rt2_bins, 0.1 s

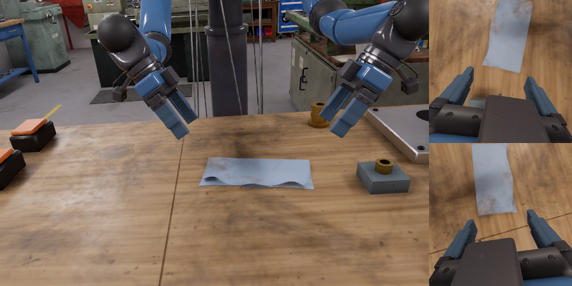R 664 -121 120, 16 53 -83, 99 -11 12, 94. L 699 179 122, 4 -55 -83, -99 11 -12, 94. Camera 1310 -47 402, -89 -2 -46, 1 100 -6

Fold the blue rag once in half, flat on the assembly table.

0 131 132 122 119 130 126 110 130 121 123 137 125 130 109
